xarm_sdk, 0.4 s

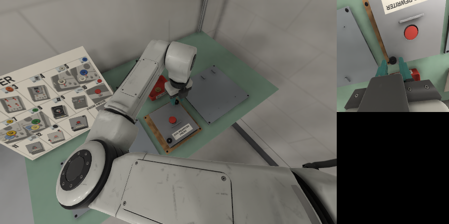R 711 -35 71, 1 0 -100, 10 100 0, 33. Base. Head -34 64. Camera 493 160 540, 36 -25 -90, -57 -82 0
arm.set_servo_cartesian([710.7, -35.2, 71.3, -179.8, 0.5, 174.4])
arm.set_gripper_position(302)
base.move(0.0, 0.0, 0.0)
head.move(-34.5, 64.1)

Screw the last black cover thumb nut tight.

arm.set_servo_cartesian([718.6, -43.2, 129.7, -180.1, 0.1, 174.4])
arm.set_gripper_position(663)
